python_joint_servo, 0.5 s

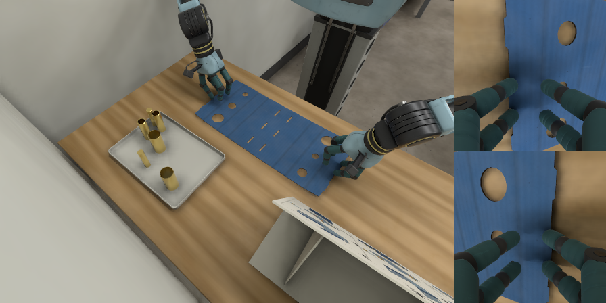R joints 53 66 -73 118 -98 65 -40, 395 -181 29, 1 35 -94, -3 -94 -35, 22, tips 19 -18 131, 19 20 132, -19 20 132, -19 -18 131. L joints 59 71 -79 113 -90 65 -54, 407 229 29, -1 -34 -94, -3 -94 34, 22, tips 19 18 131, 19 -20 132, -19 -20 132, -19 18 131. Torso joints 680. Base. Camera 840 243 594, -41 -38 -83, -64 77 -3
right.servo_j([0.923, 1.151, -1.282, 2.063, -1.716, 1.142, -0.705])
right.gripper.move(0.022)
right.move_thumb(0.019, -0.018, 0.131)
right.move_index(0.019, 0.020, 0.132)
right.move_middle(-0.019, 0.020, 0.132)
right.move_ring(-0.019, -0.018, 0.131)
left.servo_j([1.030, 1.235, -1.377, 1.970, -1.571, 1.126, -0.946])
left.gripper.move(0.022)
left.move_thumb(0.019, 0.018, 0.131)
left.move_index(0.019, -0.020, 0.132)
left.move_middle(-0.019, -0.020, 0.132)
left.move_ring(-0.019, 0.018, 0.131)
torso.move(0.680)
base.move(0.000, 0.000, 0.000)

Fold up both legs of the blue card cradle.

right.servo_j([0.930, 1.211, -1.214, 2.101, -1.562, 1.101, -0.765])
right.gripper.move(0.008)
right.move_index(0.019, 0.014, 0.129)
right.move_middle(-0.019, 0.012, 0.129)
left.servo_j([1.039, 1.291, -1.315, 1.995, -1.400, 1.118, -1.020])
left.gripper.move(0.008)
left.move_index(0.019, -0.014, 0.129)
left.move_middle(-0.019, -0.013, 0.129)
